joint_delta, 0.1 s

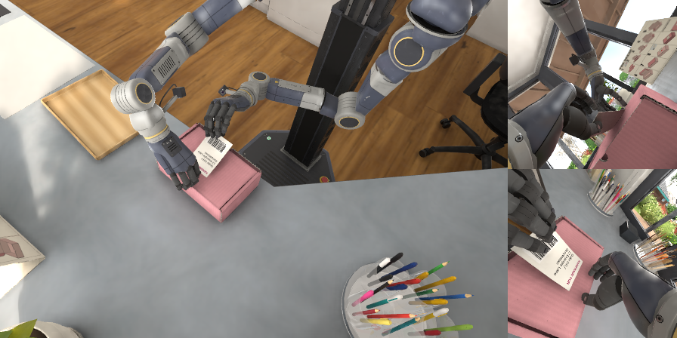R joints 17 62 -53 53 79 -83 -68, 573 -57 843, 0 0 -100, -3 100 0, 37, tips 15 20 125, 21 72 125, 4 72 125, -13 73 122, -28 74 109. L joints -94 15 34 77 -109 -71 70, 449 -72 879, 83 39 -40, -51 25 -82, 23, tips 16 -25 125, 21 -64 125, 4 -63 125, -12 -64 122, -27 -66 109. Torso joints 531. Base. Camera 807 282 1554, -45 -26 -86, -65 75 11

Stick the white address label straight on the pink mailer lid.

R499498499496500502497499t500500500i500500500m500502501r500501500l500500500 L500500500500500501500499t500498500i500500500m500501500r500501500l500502500 B500500500
